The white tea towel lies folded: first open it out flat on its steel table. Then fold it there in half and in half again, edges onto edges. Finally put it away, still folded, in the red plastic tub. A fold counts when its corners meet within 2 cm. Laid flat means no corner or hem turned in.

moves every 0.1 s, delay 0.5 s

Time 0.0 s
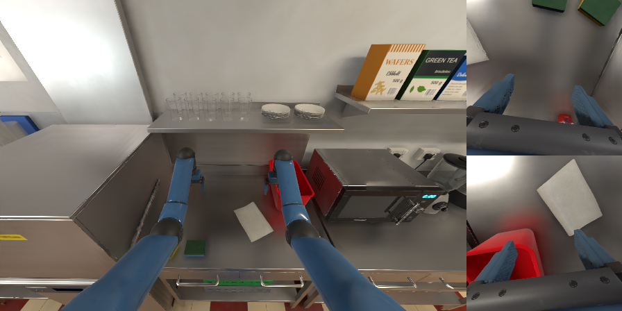C535 R554661391500600500400500502094e553624314 L446658393500600500400500501094e445623316

hold
R502500496503502500500 L505501499501499500500
R506500491507506500497 L514502498502498500500
R509499487509509500500 L519503497502497501500
R510499485510509501500 L521503497502497501496
R510499485509509501500 L521504497503497500500
R509500486507509501497 L520504497503496500500
R508500487506509501500 L519504498502496501500
R508500487505509501497 L519505498502497501496
R511500484505511501500 L525506497503496500500
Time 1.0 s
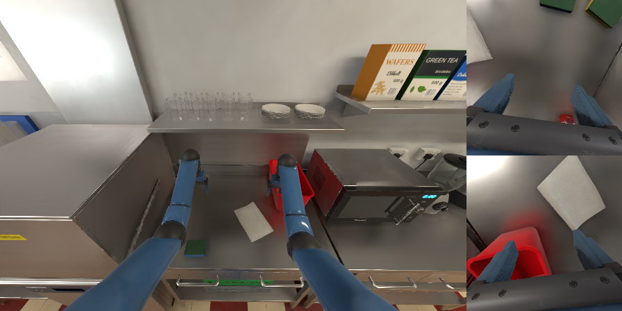C535 R556660387500599511401499511091e554631308 L452660392499600502400499498090e448625315

R515499478506514502496 L533506496504495501500
R518499473507517503500 L539507495505494501500
R519499472506517504497 L541508494505493501495
R518499473505517504500 L540508494505493501500
R517500474504517504497 L539508496505494501497
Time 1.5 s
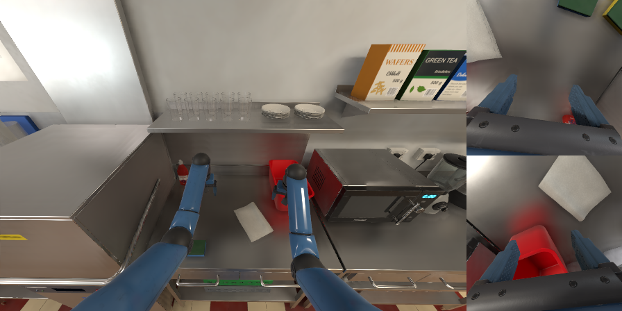C535 R562660379502597524404495528085e556642297 L463662391498600507400498491086e453628312

R517500474504517503500 L538509496505494501500
R517500474505517503497 L538508496505493501500
R517500474505517504500 L539508495505493501500
R518499473504517504497 L540508495505494501495
R518499473503517504500 L540508495506494501500
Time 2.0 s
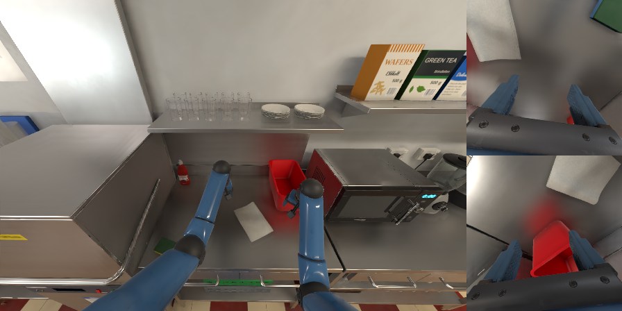C535 R571660365505594534419484556075e558651283 L485667388494599516402498478078e463632307

R518499474503517504497 L540507496506494501500
R518499474503516504500 L540508496505494501500
R517500474503516503500 L539508496505493500500
R512500481502513502500 L528505496504495500500
R505500492 L512501498502498500497
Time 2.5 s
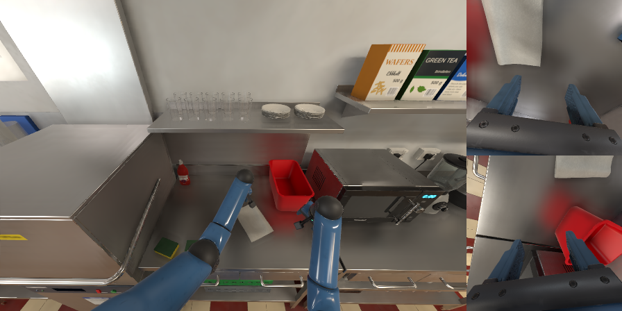C535 R581660350510591540443473577069e559657269 L507672386489596524406498466073e475631303

hold
R499500500
hold
L500500500
hold
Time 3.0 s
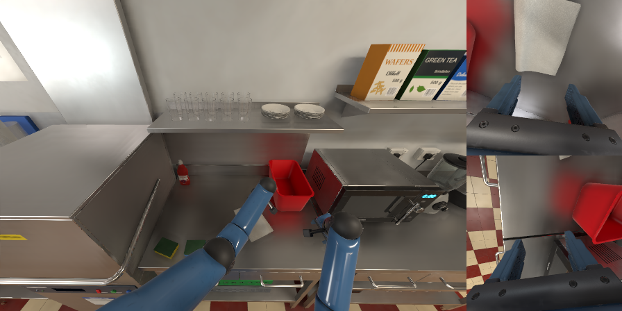C535 R589659338516590541468465588066e558659258 L525676384484594531410500456073e486625301

hold
hold
hold
hold
R500502500 L499502500
